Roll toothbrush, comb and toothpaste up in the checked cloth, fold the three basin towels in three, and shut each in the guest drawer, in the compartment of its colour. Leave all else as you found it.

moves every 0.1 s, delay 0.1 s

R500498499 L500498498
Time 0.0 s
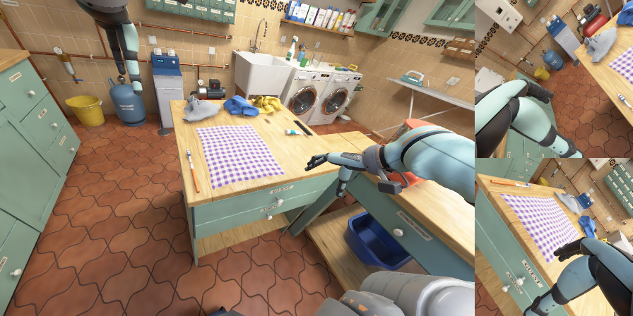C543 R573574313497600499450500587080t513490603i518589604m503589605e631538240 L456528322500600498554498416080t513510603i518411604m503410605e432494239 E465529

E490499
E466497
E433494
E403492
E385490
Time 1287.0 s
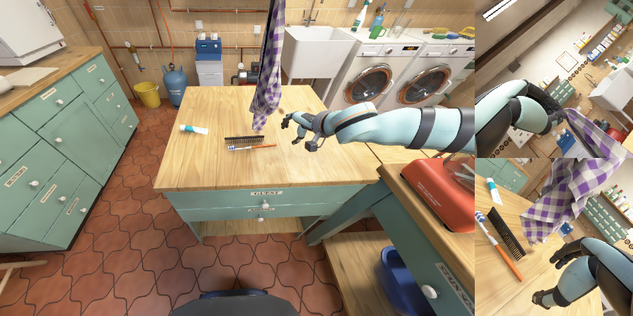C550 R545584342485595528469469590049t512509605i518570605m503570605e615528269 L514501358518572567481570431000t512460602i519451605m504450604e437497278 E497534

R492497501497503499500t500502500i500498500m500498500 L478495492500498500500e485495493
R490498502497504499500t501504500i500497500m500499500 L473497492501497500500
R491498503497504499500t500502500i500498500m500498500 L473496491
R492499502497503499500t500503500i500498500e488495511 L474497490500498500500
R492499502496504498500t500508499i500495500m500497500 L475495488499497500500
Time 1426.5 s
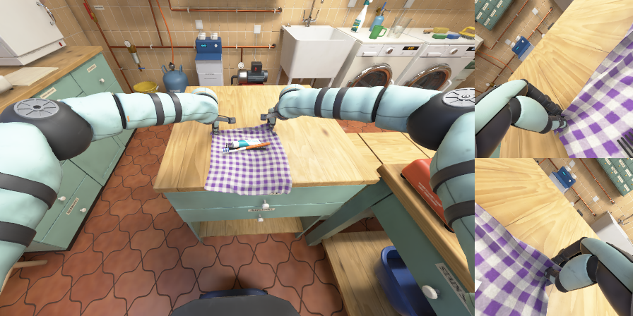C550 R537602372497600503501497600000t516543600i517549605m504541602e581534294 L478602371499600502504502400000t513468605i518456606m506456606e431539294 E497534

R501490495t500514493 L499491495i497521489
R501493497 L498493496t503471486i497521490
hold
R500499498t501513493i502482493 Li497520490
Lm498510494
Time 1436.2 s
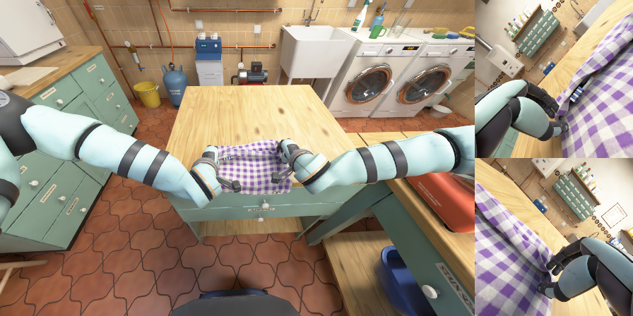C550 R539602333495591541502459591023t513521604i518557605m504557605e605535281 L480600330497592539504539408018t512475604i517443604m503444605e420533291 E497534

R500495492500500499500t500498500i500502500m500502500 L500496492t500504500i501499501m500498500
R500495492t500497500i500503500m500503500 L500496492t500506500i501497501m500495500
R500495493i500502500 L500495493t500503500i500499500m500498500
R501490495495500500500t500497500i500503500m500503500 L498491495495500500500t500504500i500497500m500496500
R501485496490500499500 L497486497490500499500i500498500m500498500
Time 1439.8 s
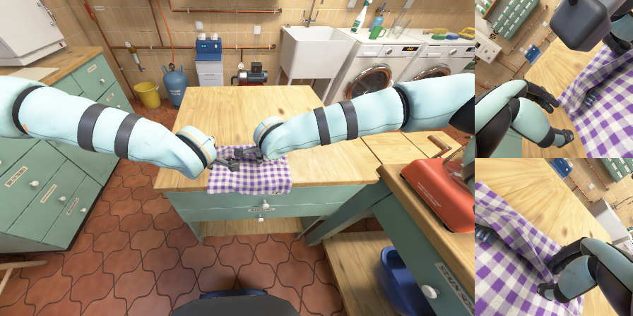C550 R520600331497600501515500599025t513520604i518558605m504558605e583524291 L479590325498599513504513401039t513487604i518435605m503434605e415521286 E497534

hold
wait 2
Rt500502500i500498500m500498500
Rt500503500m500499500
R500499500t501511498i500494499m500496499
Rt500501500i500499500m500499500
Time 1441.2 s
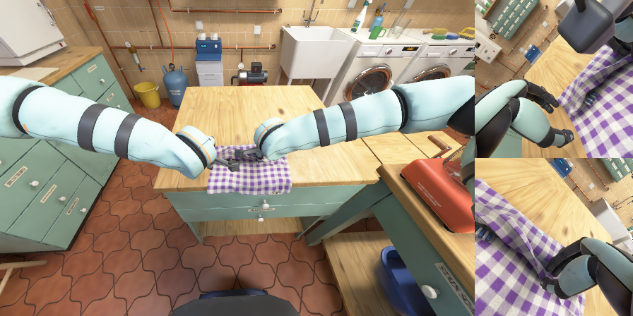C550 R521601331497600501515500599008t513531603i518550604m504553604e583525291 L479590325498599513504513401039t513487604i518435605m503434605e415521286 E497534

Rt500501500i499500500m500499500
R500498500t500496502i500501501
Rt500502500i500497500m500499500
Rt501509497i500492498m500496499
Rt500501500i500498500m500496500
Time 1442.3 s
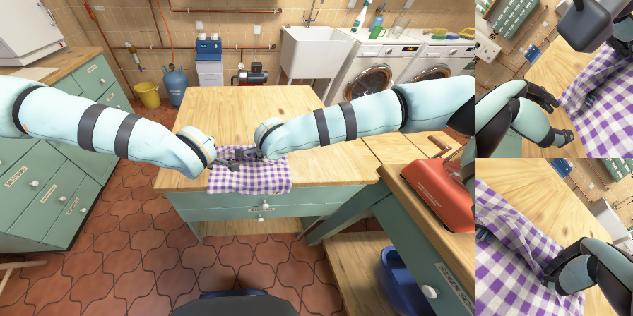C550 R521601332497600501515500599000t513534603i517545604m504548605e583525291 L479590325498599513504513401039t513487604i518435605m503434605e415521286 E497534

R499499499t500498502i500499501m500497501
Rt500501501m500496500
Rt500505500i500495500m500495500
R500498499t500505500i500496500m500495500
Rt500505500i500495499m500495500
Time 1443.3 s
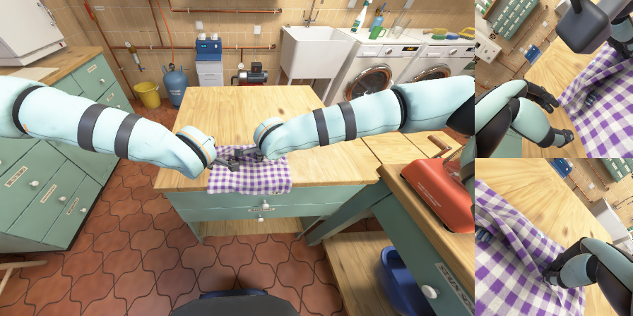C550 R520601332497600501515500599000t512538604i519541605m503539604e583525292 L479590325498599513504513401039t513487604i518435605m503434605e415521286 E497534

hold
R500499500t504520490
hold
hold
hold
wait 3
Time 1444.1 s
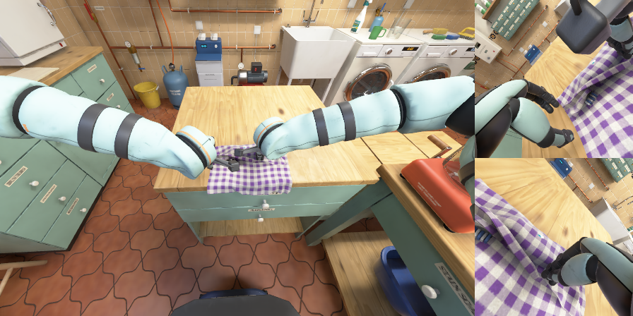C550 R520601332497600501515500599000t511543603i518539604m502539604e583525292 L479590325498599513504513401039t513487604i518435605m503434605e415521286 E497534

hold
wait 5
R500494497
R500491496
R501490497
R501490497501500500500
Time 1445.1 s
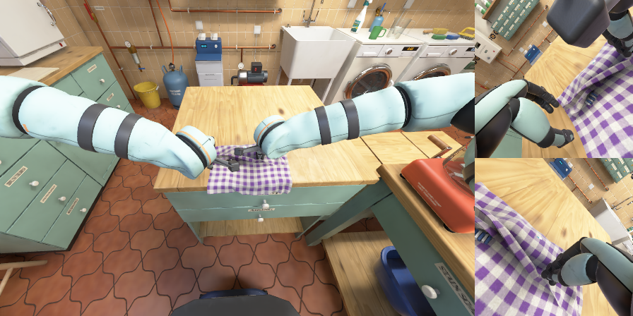C550 R520599331497600501515500599000t511543603i518539604m502539604e583524291 L479590325498599513504513401039t513487604i518435605m503434605e415521286 E497534

R499490496503498500500
R498490495505495500500t502494502i500503501m501502501
R499489494506494500500
R499489493506494500500
R499490493506494500500t502501499i499496498m501500499
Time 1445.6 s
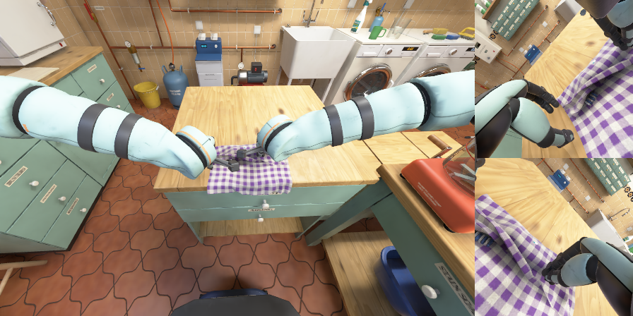C550 R520594329497600509508492599000t511540604i519543606m503540605e586521289 L479590325498599513504513401039t513487604i518435605m503434605e415521286 E497534

R499490494505494500500t502504498i498494498m501499499
Rt502507497i498492497m501498499
R500497499501499500500t503512495i498489496m501496498
Rt502509496i499490496m500497498
Rt502505498i499494498m500498499
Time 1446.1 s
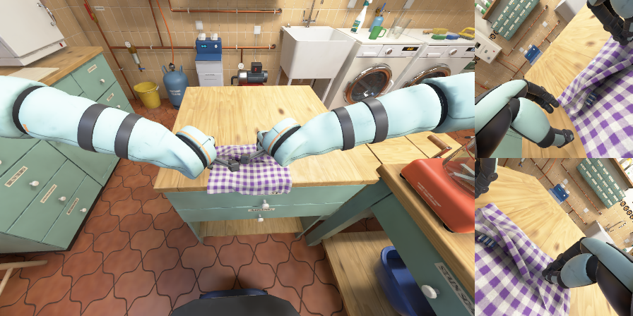C550 R520591328496599515501486599000t511541603i518540605m504541605e588521288 L479590325498599513504513401039t513487604i518435605m503434605e415521286 E497534

Rt501498501i499501500m500501500
Rt501499500i499500500m500501500
Rt502502499i499498499m500499499
Rt502506498i499495498m500498499
Rt503511496i499491496m500496498
hold
Rt502502500i499498500m501499500
Rt502496502i499503501m501501501
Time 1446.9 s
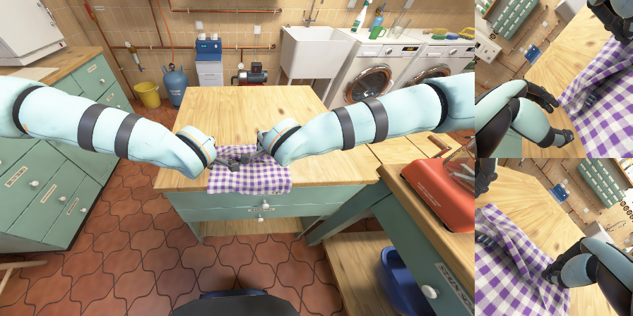C550 R520591328496599514501486599000t511541603i518538604m503541605e588521288 L479590325498599513504513401039t513487604i518435605m503434605e415521286 E497534

hold
Rt503507497i499494498m500497498
Rt502504498i499495498m500497498
Rt502502499m500498499
Rt502503499
Rt503507497i499494497m501496498
Rt503508497
hold
Rt503510495i499492496m501495497
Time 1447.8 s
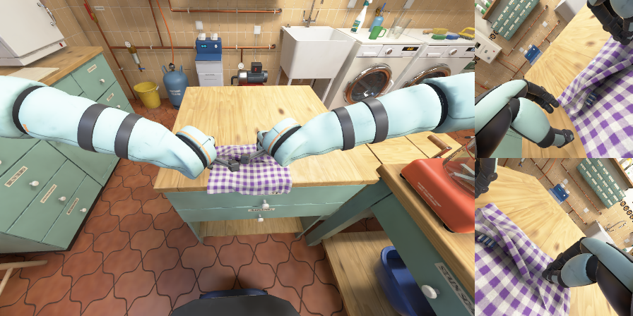C550 R520591328496599514501486599000t511542603i518540604m503542605e588521288 L479590325498599513504513401039t513487604i518435605m503434605e415521286 E497534

Rt503511495
hold
Rt503514494i499490496m500494497
Rt503514493
Rt504512494i499491496
Rt505508497i502494498m501495498
Rt505505498i502496498m501496498
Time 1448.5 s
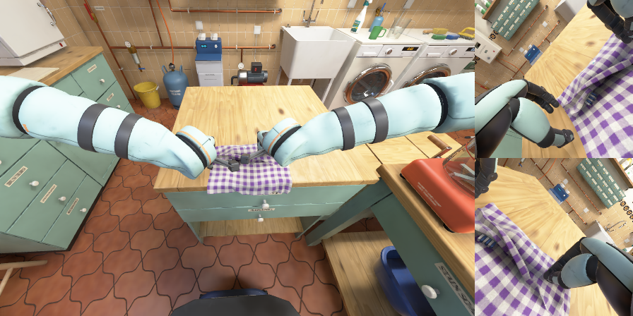C550 R520591328496599514501486599000t509541603i515539604m503543606e588521288 L479590325498599513504513401039t513487604i518435605m503434605e415521286 E497534

hold
Rt503505498
Rt503507497i500495498m500496498
Rt504509497i500494498m500495498
hold
Rt503505499i500498499m501497499
R499499499499502500500t502501500i499500500m501499499 L498498498
R495500499497506500500t502496500i500503500m500502499 L492497497
R491501500495509500500t502495501i500503500m500501499 L487497497
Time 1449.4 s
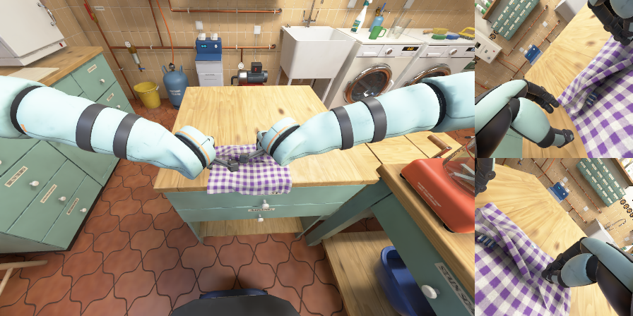C550 R520592328496599513504487599000t511542603i518540605m503542606e588520288 L478590324498599513504513401039t513487604i518435605m503434605e414521286 E497534

R490501501494511500500t502487502i500509501m500507500 L484497497
R490501501494512500500t502492502i500506501m500503500 L484497497
R491501500495511501500t502487502i500512501m500508500 L484496498
R492503499495509501500t503486501i501514501m500510500 L486496498
R496506499497505500500t501486500i500516499m501512500 L493497498
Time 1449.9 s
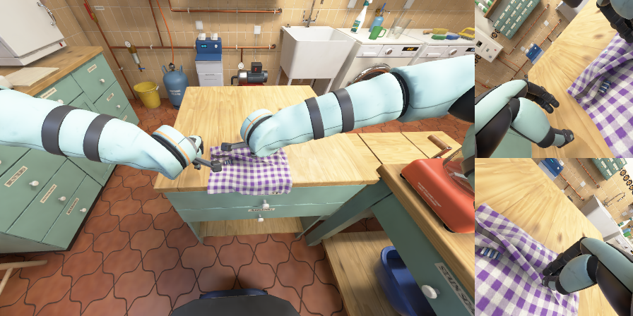C550 R514593329497600503524498597004t512531604i518546606m503549605e578519291 L470588324498599513504513401039t513487604i518435605m503434605e406521282 E497534

R499509500
R500510500e495505503
R500510499t500498500i500502500m500502500e495505503
R499507499 L500499499
R499505499
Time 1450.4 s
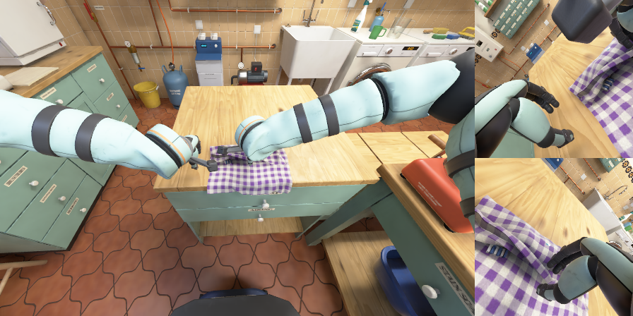C550 R513598328497600501527500596028t513519604i518560605m504559605e574520293 L469588323498599513504513401039t513487604i518435605m503434605e404521281 E497534

R500504500
R500505499
R500505499
R500504499
R500502499
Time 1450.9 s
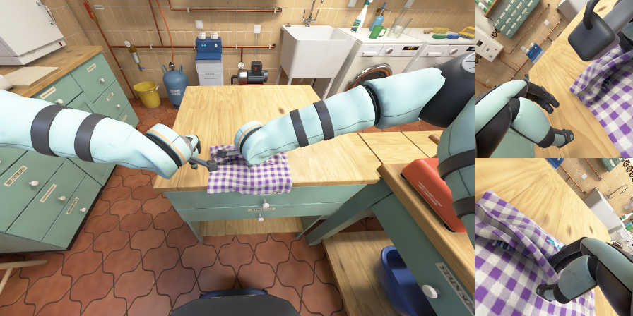C550 R513602329497600501527500596028t513519604i518559605m504560605e573523294 L469588323498599513504513401039t513487604i518435605m503434605e404521281 E497534

hold
hold
hold
hold
hold
L501498499
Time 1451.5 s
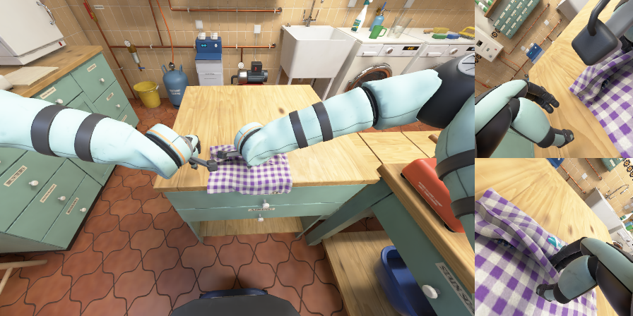C550 R512602329497600501527500596028t513519604i518559605m504560605e573523294 L469588323498599513504513401039t513487604i518435605m503434605e404521281 E497534

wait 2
L501499499
hold
Rt500501500
Rt501508499i500496499m500498500 L500498499
Rt500503500i500498500m500497500
Rt501508498i500495499
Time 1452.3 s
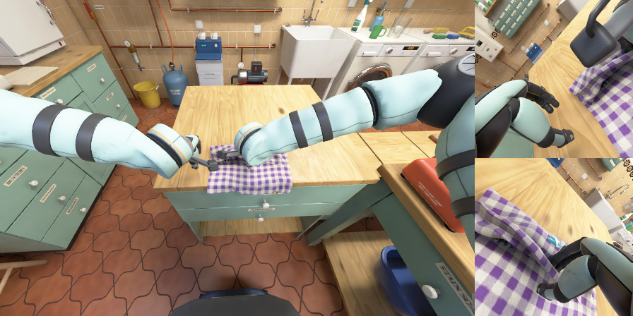C550 R512602329497600501527500596023t513522604i518558605m504559605e573523294 L469588323498599513504513401039t513487604i518435605m503434605e405521281 E497534

Rt500498500i500501500m500499500
Rt500499500i500501500
Rt500506499i500496499m500497499
Rt501516495i499489497m500494498
Rt502522492i499485495m500492497
Rt499496502i500502502m500499501
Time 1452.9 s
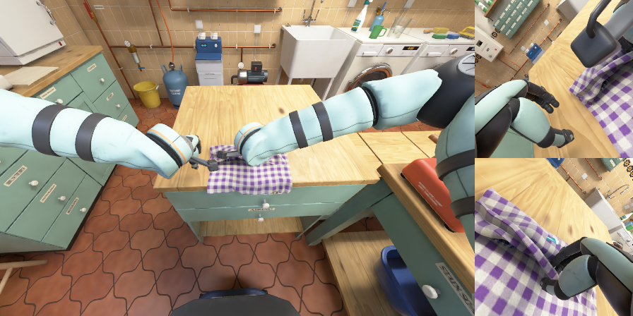C550 R512602329497600501527500596006t514533602i517550603m504553604e573523294 L469588323498599513504513401039t513487604i518435605m503434605e405521281 E497534

Rt499495503i500504502m500501501
Rt500503499i500497499m500499500
Rt502517493i500488495m500493498
Rt500496502i500503501m500501501
Rm500498502
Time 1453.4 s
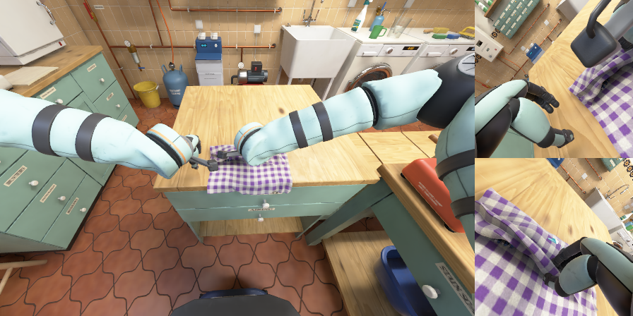C550 R512602329497600501527500596000t513537601i518547603m504549603e573523294 L469588323498599513504513401039t513487604i518435605m503434605e405521281 E497534

Rt500499501i500501501m500501501
Rt501513495i500491497m500496498
Rt502522491i500485495m500494497
Rt499496502i500501501m500499501
Rt500496501i500502501m500501501
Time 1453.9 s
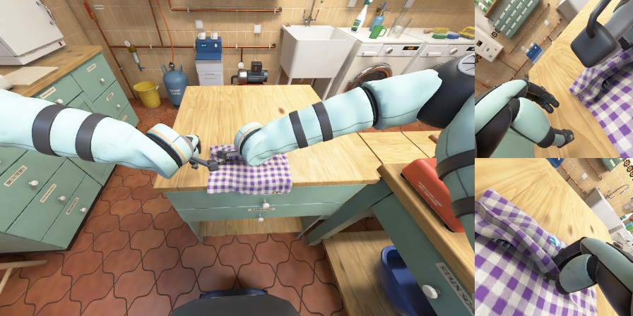C550 R512602329497600501527500596000t513539602i518547604m503547603e573523294 L469588323498599513504513401039t513487604i518435605m503434605e405521281 E497534

Rt501504499i499496499m500498500
Rt502512495i499492497m500496498
Rt502515494i499490496m500495498
Rt502517492i499488495m500494497
hold
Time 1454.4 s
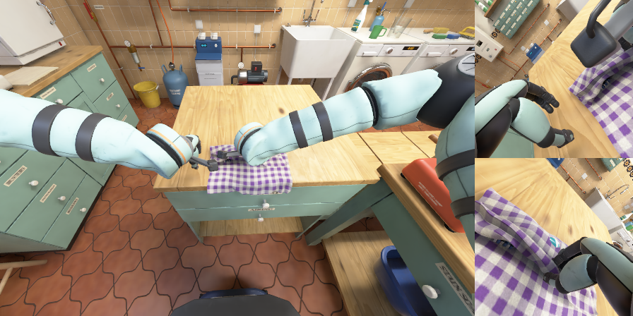C550 R512602329497600501527500596000t513538602i517547604m503546604e573523294 L469588323498599513504513401039t513487604i518435605m503434605e405521281 E497534

hold
Rt502516492
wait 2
R501496499
R501493499t503517492
R500492498
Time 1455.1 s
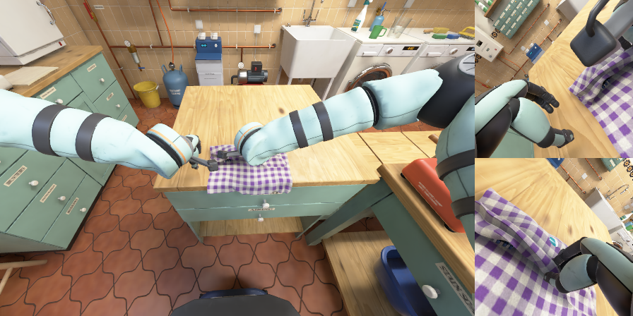C550 R513602329497600501527500596000t513539602i517547604m503545604e573523294 L469588323498599513504513401039t513487604i518435605m503434605e405521281 E497534

R500492497i499487495
R501492497m501495498
R501491498501500500500
R500491498503497500500
R500490497505494500500t503517491i501486494m501494497
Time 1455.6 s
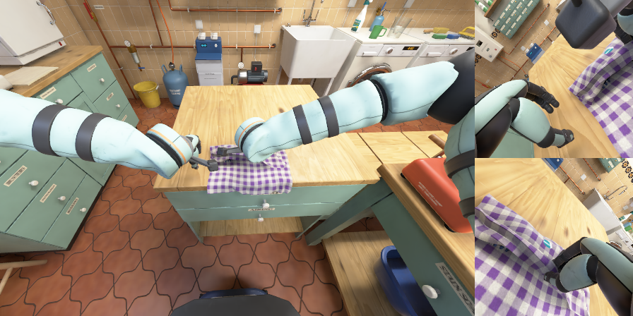C550 R513598328497600502527499596000t513539602i516547604m503545604e574521293 L469588323498599513504513401039t513487604i518435605m503434605e405521281 E497534

R500490497506493499500
R500490497506493499500
R500490497506493499500
R500490497505493499500m500495498
R500494497503495500500
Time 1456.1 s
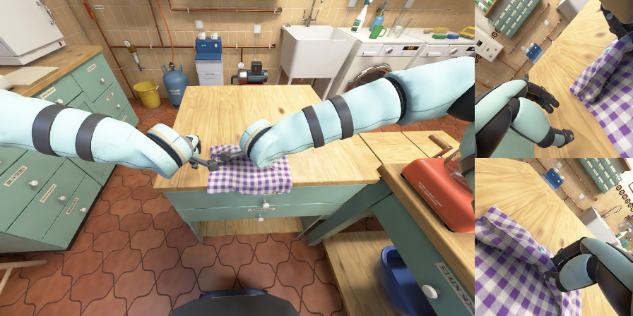C550 R513594327498599512514488598000t515539602i519547605m504544604e577519292 L469588323498599513504513401039t513487604i518435605m503434605e405521281 E497534

hold
hold
R500498499
hold
R500499498501500500500
R500503496507498500500
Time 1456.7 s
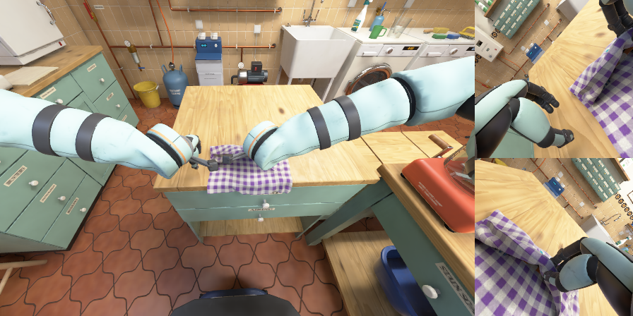C550 R513592327498599515510486598000t515539602i519547605m504544604e578519291 L469588323498599513504513401039t513487604i518435605m503434605e405521281 E497534

R500506494513496500500
R500508493515495500500
R500509494515494500500
R500507496509496500500
R499506499503499501500
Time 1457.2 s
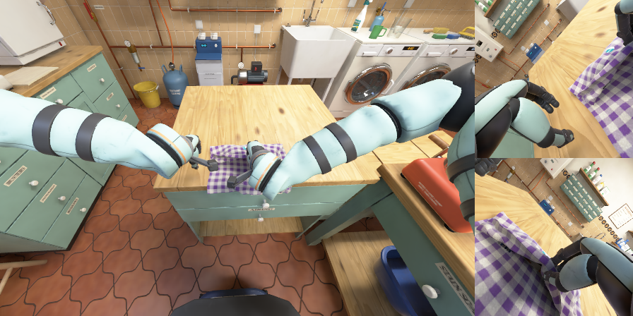C550 R513597325496593537501463593000t515539602i519547605m504543604e578524293 L469588323498599513504513401039t513487604i518435605m503434605e405521281 E497534

R499506500
R499506500
R498505501
R498504501e494503502
R498502504
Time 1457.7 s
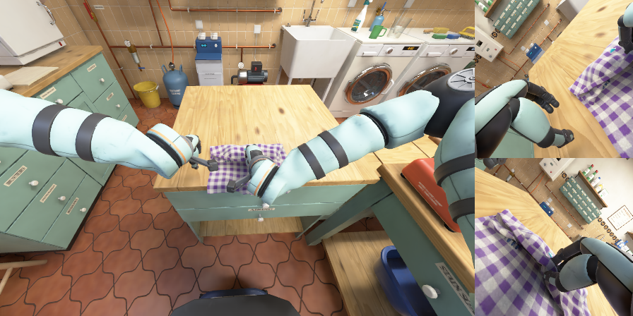C550 R512601326495593538502462593000t515539602i519547605m504543604e577528294 L469588323498599513504513401039t513487604i518435605m503434605e405521281 E497534

R498500507
R498499508
R499499508
R499499508
R498499507
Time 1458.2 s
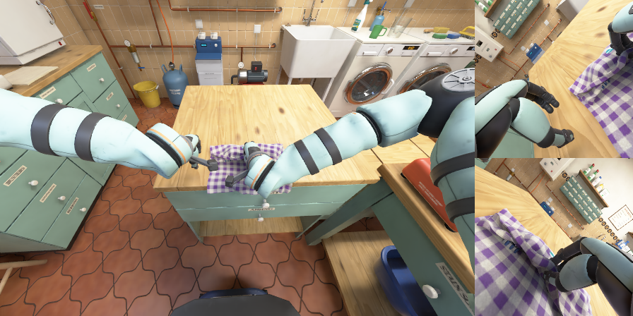C550 R511602331495593538501462593000t515539602i519547605m504543604e575528295 L469588323498599513504513401039t513487604i518435605m503434605e405521281 E497534

R498498506
R499498506
R499498506
R499498506
R499498506
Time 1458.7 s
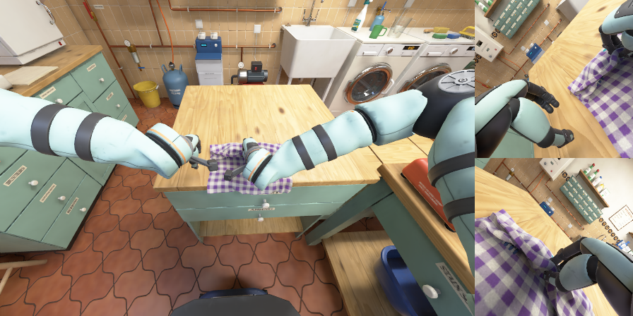C550 R510602335495593538501462593000t515539602i519547605m504543604e575529295 L469588323498599513504513401039t513487604i518435605m503434605e405521281 E497534

R499499506
R500498506e496499501
R500498506e497499501 Le501500501
hold
hold
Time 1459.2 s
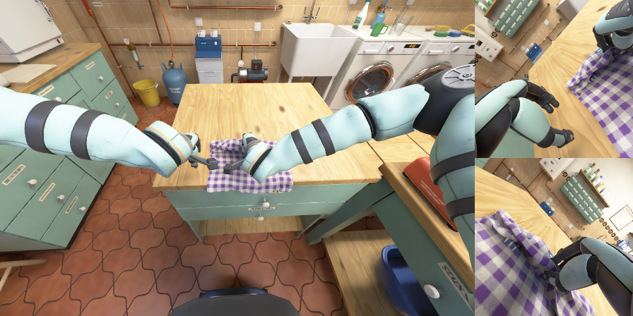C550 R510601338495593538501462593000t515539602i519547605m504543604e574527295 L469587323498599513504513401039t513487604i518435605m503434605e405519280 E497534

R500498499
hold
hold
hold
hold
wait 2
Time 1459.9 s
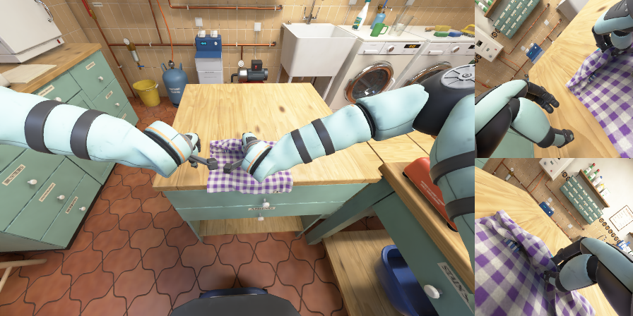C550 R510601338495593538501462593000t515539602i519547605m504543604e574527295 L469587323498599513504513401039t513487604i518435605m503434605e405519280 E497534

hold
R500499501
R500499503
R500499504
R500499504
R500498504
R499497503
